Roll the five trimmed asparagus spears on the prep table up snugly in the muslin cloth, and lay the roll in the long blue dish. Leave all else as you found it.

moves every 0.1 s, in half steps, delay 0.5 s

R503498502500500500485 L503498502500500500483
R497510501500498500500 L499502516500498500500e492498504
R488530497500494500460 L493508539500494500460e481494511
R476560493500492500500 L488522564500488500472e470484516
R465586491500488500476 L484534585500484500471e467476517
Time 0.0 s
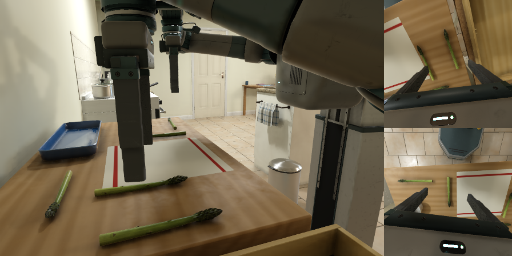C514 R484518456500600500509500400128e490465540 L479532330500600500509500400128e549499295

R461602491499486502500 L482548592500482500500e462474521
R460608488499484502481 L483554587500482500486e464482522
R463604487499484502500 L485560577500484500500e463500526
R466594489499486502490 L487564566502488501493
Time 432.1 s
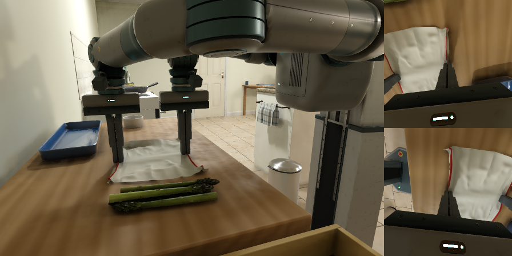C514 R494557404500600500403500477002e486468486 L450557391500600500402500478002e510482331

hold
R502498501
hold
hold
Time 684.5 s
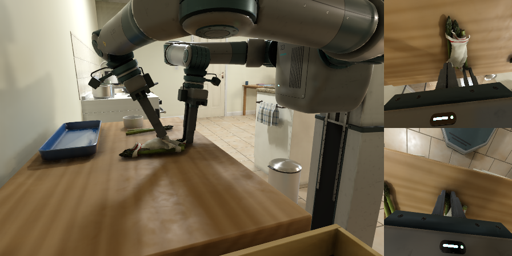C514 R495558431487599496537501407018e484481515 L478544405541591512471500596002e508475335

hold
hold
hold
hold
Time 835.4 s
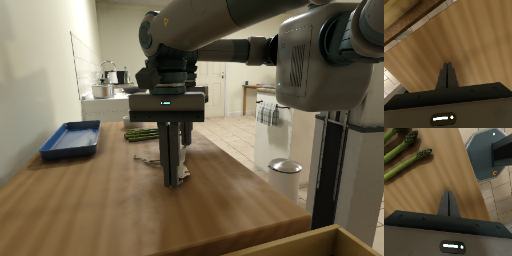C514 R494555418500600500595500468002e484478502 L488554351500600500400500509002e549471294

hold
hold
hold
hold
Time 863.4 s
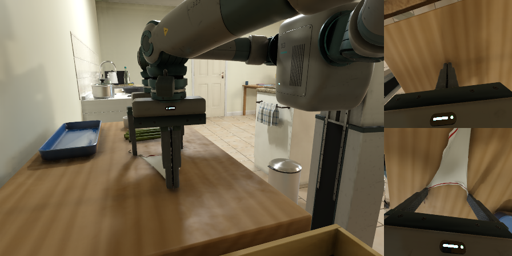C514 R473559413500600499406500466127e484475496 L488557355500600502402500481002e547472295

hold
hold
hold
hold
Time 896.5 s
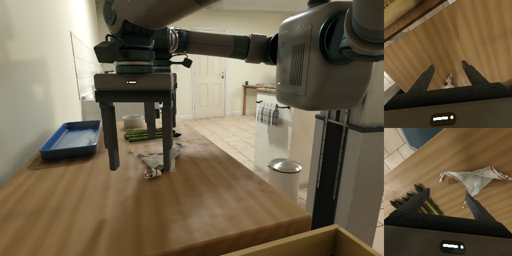C514 R476546422499600501461500408109e484469506 L473545351499600499400499505090e541467300

R511498512500482500500 L530504566500490500484
R511498512500482500500 L530506563500490500500
R511498509500482500500 L530508559500490500484
R511498509500482500500 L528510555500492500500
R511498509500482500500 L524510550500492500484e478496519
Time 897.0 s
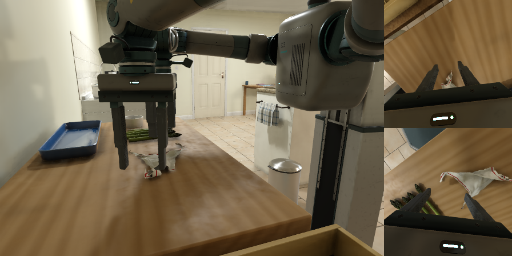C514 R476546422500600501464501407110e484469506 L475546354499600499400499504057e540467300

R511498509500480500500 L522510543500490500500
R512496511500480500500 L519510539500490500500
R512498511500482500500 L517514536
R511498509500482500500 L515518532501494498500
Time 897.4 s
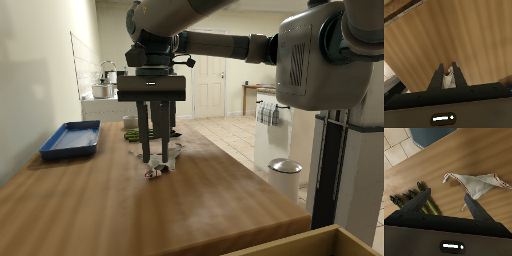C514 R478546424499600501473501404110e484469508 L479547365499600499400499499026e536467303

R511498509500482500500 L512522529
R511498512500482500500 L511524527500496500491
R511498512500482500500 L509526523500496500500
R509498511500482500500 L507528519500496500500
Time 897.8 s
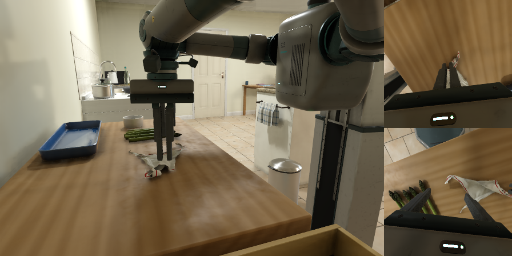C514 R479546425499600501485501401110e484469509 L483549373499600499400498493009e533466306

L506520513
R505498503 L503510507
L502502504
hold
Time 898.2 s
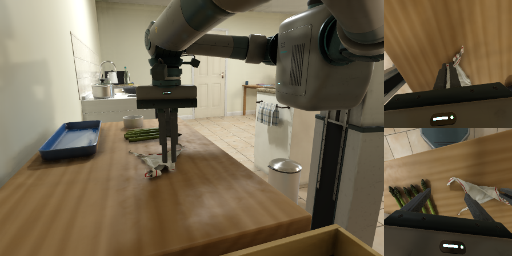C514 R481546426499600501495501400110e484469510 L485553377499600499400499490001e530468308

hold
hold
hold
hold
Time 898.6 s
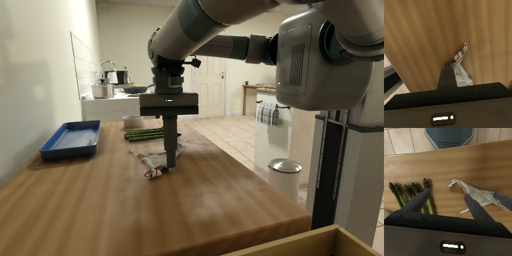C514 R482546427499600501503501400110e484469511 L485557380499600499401499489000e528470309

L502502501
L502504501
L502504501
L502504501
L503506502
L503506502
L503506502
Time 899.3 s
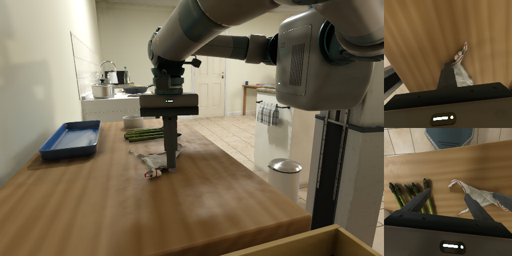C514 R482546427499600501503501400110e484469511 L485557380499600499401499489000e528470309

L502506501
L502498501
hold
hold
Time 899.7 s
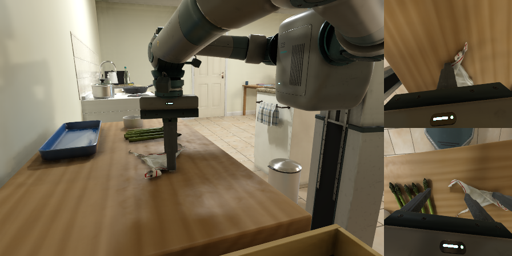C514 R482546427499600501503501400110e484469511 L485559380499600499401499489000e528471309

hold
hold
hold
hold
L502500501
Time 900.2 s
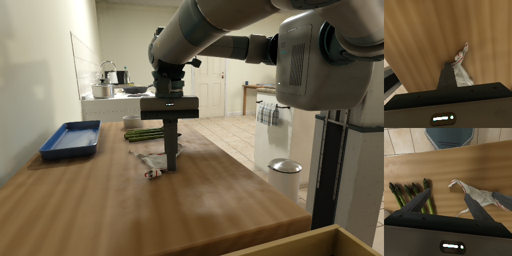C514 R482546427499600501503501400110e484469511 L485559380499600499401499489000e528471309

hold
L503502502
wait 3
L506504502
L512504503
L517502504
L519502503500500500500
L519504503
L519504503
L519502503
L519502503
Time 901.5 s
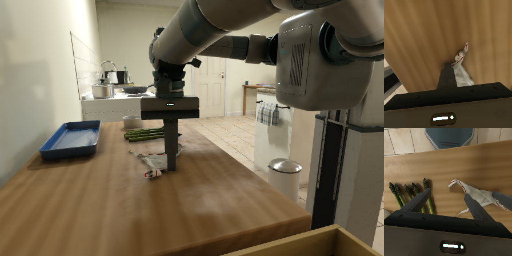C514 R482546427499600501503501400110e484469511 L486559380499600499401499489000e528471309

L519502503
L519504503
L519504503
L519502503
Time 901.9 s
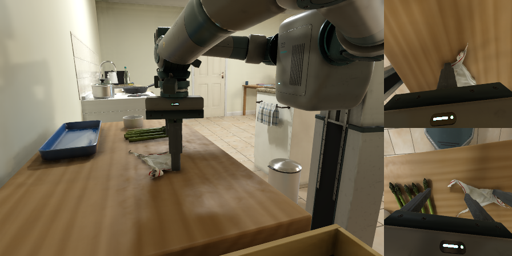C514 R482546427499600501503501400110e484469511 L488559380498600499401498489000e529472308

L519502503
L519504503
L519502503
L519502503
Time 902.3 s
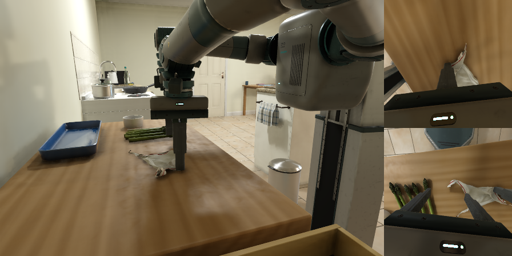C514 R482546427499600501503501400110e484469511 L491559380498600499401498489000e530472307

L519504503
L517504504
L519502503
L519502503
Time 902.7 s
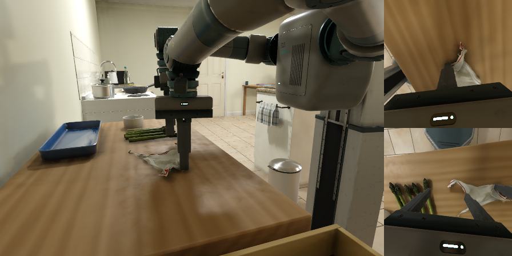C514 R482546427499600501503501400110e484469511 L493559381498600499401498489000e531472307

L519504503
L518504505
L519502503
L519502503
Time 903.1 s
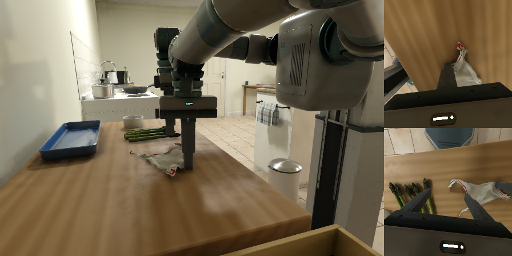C514 R482546427499600501503501400110e484469511 L496559381498600499401498489000e531472306

L519502503
L519504503
L519504503
L519502503
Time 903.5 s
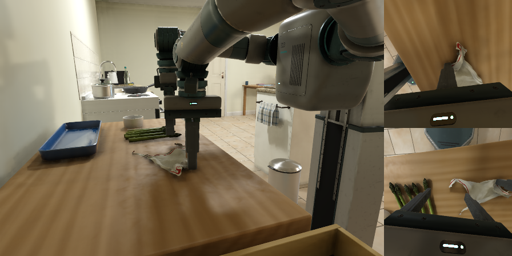C514 R482546427499600501503501400110e484469511 L498559381498600499401498489000e532472306

hold
hold
hold
hold
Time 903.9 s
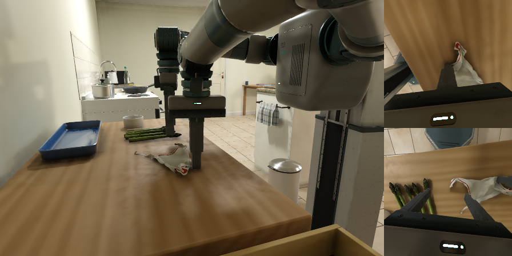C514 R482546427499600501503501400110e484469511 L501559381498600499401498489000e532472305

R504496515500496500500 L505496503
R508494532500490500500 L505492503
R510492543500486500500 L503488502
R509490547500486500500 L502486504500500500514
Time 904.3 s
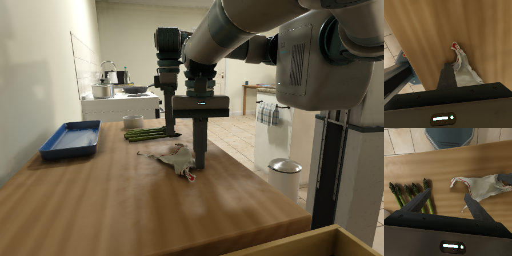C514 R482546427499600501503501400110e484469511 L503559382499600499401498489000e533472305

R511490545500486500500 L501490503500496500509
R509490544500486500500 L499494504500492500514
R510490543500486500500 L500498507501490498500
R510490543500484500500 L499500512501490498507
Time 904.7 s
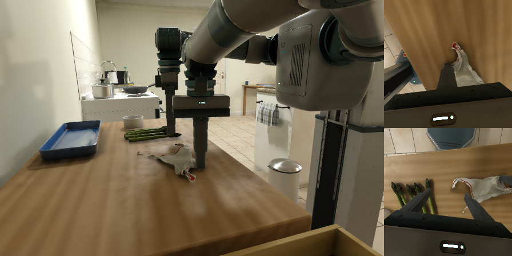C514 R482545430499600501506501400110e484469513 L503558382499600499401499489000e533472305

R511492545500484500500 L500502514501490498500
R511492545501484498500 L499504516500490500500
R509492547501486498500
R510492543500486500500
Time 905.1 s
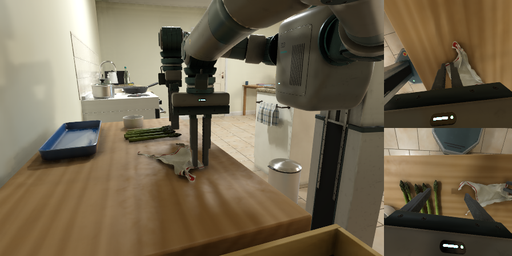C514 R484544438499600500515501401110e485469521 L503557382499600500401499486014e533472305

R508494532
hold
hold
R503498502
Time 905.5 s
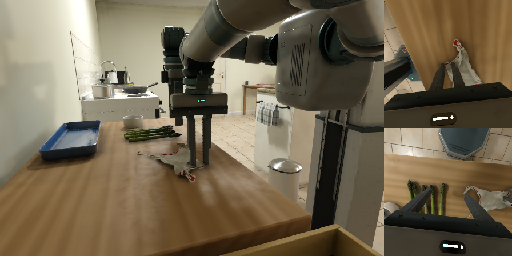C514 R485543445499600500524501403110e487468528 L503558384500600500402500480021e531472306

hold
hold
L504496498
L504496493
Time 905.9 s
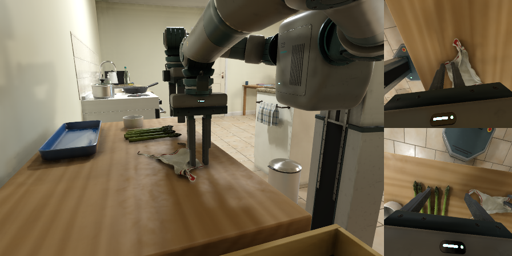C514 R486542450499600500529500404110e488468534 L503558385500600500402500479021e531472307

L504496493
R502498501
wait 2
L502500501
L502504501
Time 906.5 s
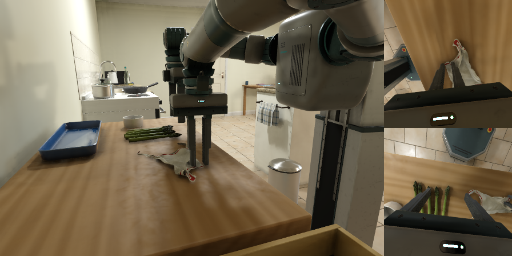C514 R486542450499600500529501404110e488468534 L503558384500600500402500479021e531472306

L502510501
L502510501
L503508502
L503506502
hold
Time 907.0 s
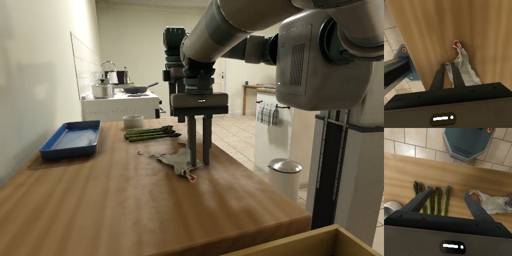C514 R486542450499600500529501404110e488468534 L503558383500600500402500479021e532472306

L503504502499500497500
L502504501499500497496
hold
L500502500500500500494
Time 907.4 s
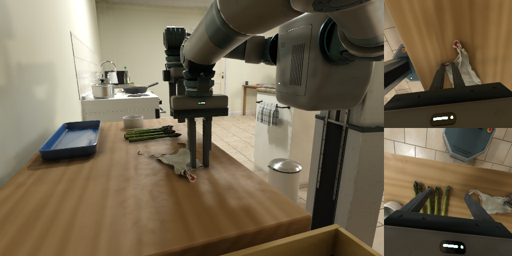C514 R486542450499600500529501404110e488468534 L503559383499600500402499479021e532473306

L500502500
L500504500500500500496
L497502501
L497502501499500497497
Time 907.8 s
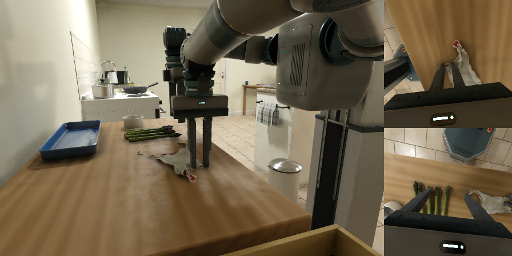C514 R486542450499600500529501404110e488468534 L503559383500600500402500479020e532473306

L497504501
L497504501
L497504501
L496502499499500502495
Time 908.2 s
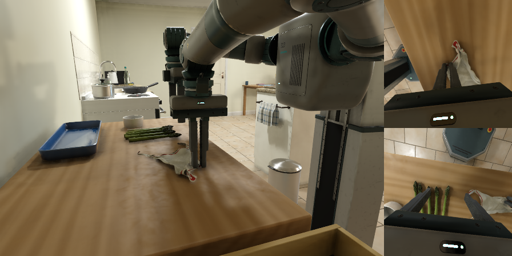C514 R486542450499600500529501404110e488468534 L502559383499600500402499479010e532473306

hold
hold
L500504500500500500500
hold
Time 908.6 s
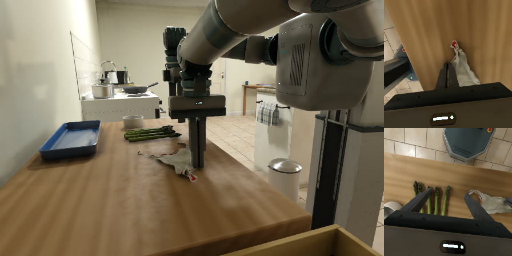C514 R486542450499600500529501404110e488468534 L502559383501600500402501479004e531473306

hold
L502502501
hold
hold
L500490500500502500500
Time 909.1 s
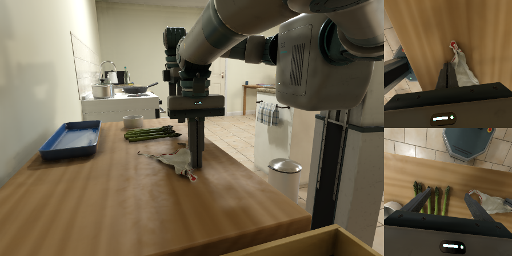C514 R486542450499600500529501404110e488468534 L501559383500600500402500479002e531473306

L500478500500506500500
L499466502500508500500
L499460502500508500500
L496458502499508502500
L494456501499506502500
L494454501500508500500
L493452503500508500500
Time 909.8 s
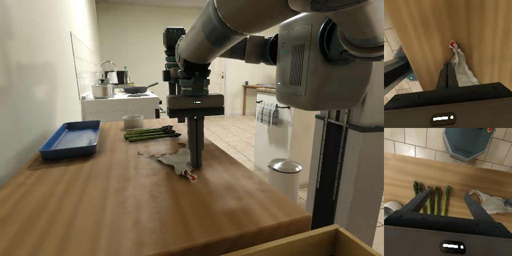C514 R486542450499600500529501404110e488468534 L500558383500600500402500480002e531473306

L493452503500510500500
L491450503500512500500
L491450503498514499500
L491450503498514499500e497470508
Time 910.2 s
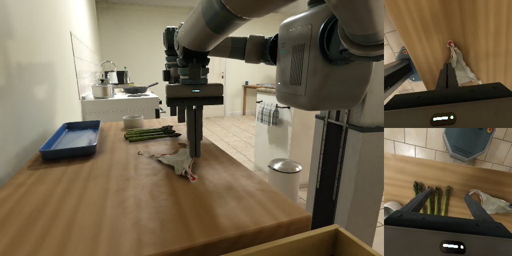C514 R486542450499600500529501404110e488468534 L500551383500600500401500485002e532469306

L489448505500514500500
L488446504500514500500
L488444504500516500500
L486442503500516500500
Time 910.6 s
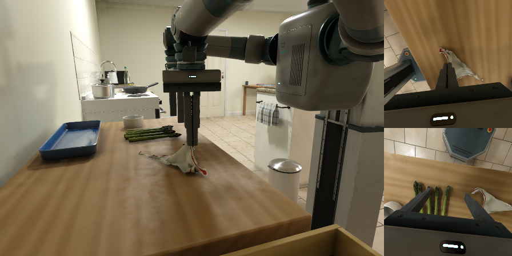C514 R486542450499600500529501404110e488468534 L498543383500600500400500490002e533465306

L483440503500516500500
L479438503499514502500
L479436503500514500500
L479434503500514500500e496468517
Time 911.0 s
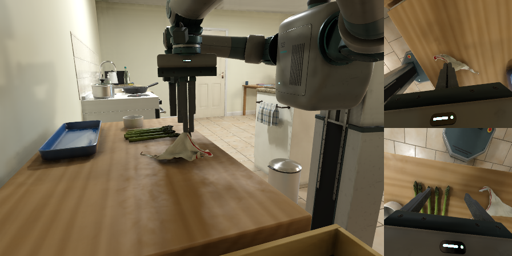C514 R486542450499600500529501404110e488468534 L496535383500600500400500499002e533460307

L478432504500514500500
L475430505499514502500
L472428506499516502500
L473432504500514500500
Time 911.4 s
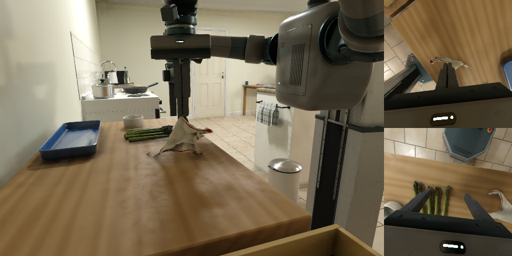C514 R486542450499600500529501404110e488468534 L493525384500600500400500508002e532456309

L482452502500510500500
hold
hold
L502496501
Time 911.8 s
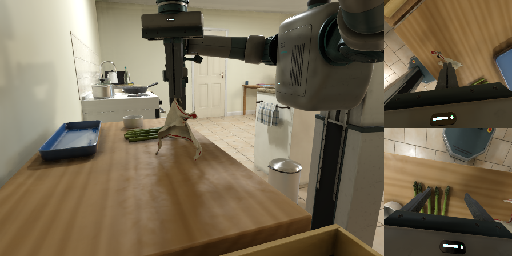C514 R486542450499600500529501404110e488468534 L489514384500600500401500516002e532451311

hold
hold
hold
hold
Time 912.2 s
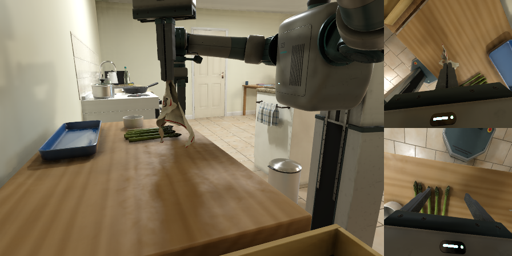C514 R486542450499600500529501404110e488468534 L485505384500600500403500522002e531447313

hold
hold
hold
hold
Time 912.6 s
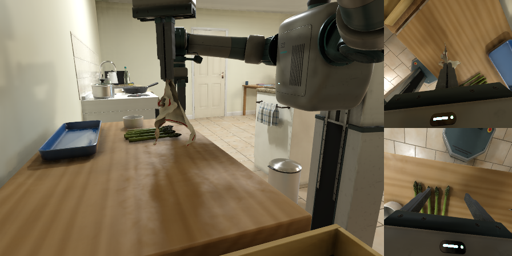C514 R486542450499600500529501404110e488468534 L485505384500600500403500523002e531447314

hold
hold
hold
hold
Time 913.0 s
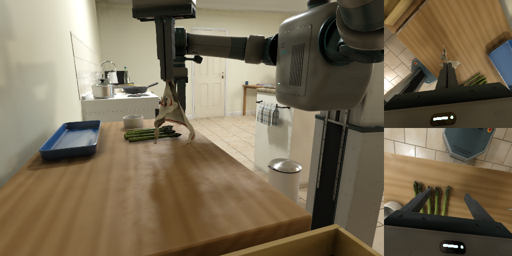C514 R486542450499600500529501404110e488468534 L485505384500600500403500523002e531447314

hold
hold
hold
hold
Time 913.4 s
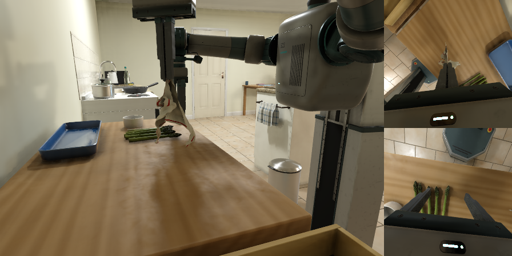C514 R486542450499600500529501404110e488468534 L485505384500600500403500523002e531447314

hold
hold
hold
hold
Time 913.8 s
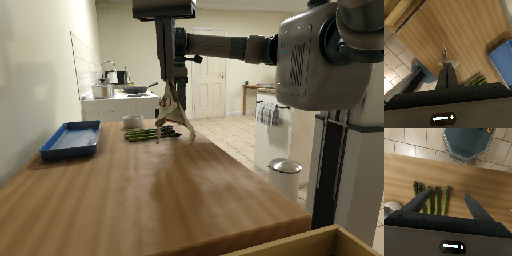C514 R486542450499600500529501404110e488468534 L485505384500600500403500523002e531447314

hold
hold
hold
hold
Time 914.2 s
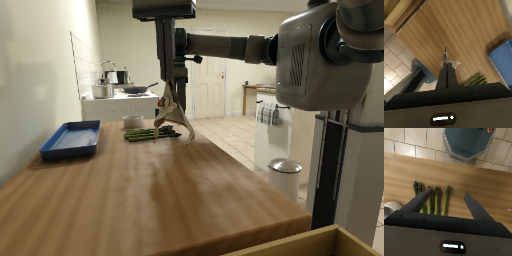C514 R486542450499600500529501404110e488468534 L485505384500600500403500523002e531447314

hold
hold
hold
hold
